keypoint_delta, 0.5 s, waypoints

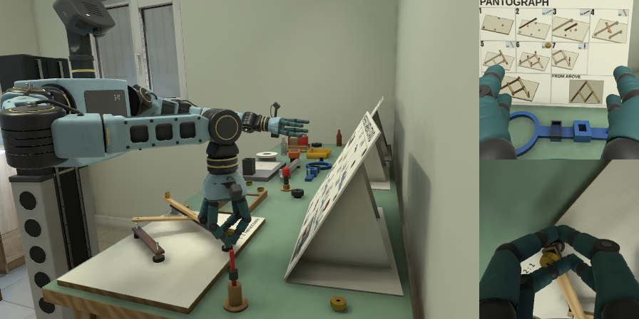R -40 286 649, 0 100 0, -95 0 -32, 0, tips 18 -6 129, 19 4 131, -19 14 129, -19 7 122. L 237 160 1337, 93 12 -35, -35 0 -94, 112, tips 19 66 131, 19 -66 131, -19 -66 131, -19 66 131. Base. Camera 326, -1 20 98, 100 5 0

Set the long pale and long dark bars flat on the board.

R489502501500501485501501513t500514493i500476485m500484493r500504498 L501500500499501500499501500 B500500500
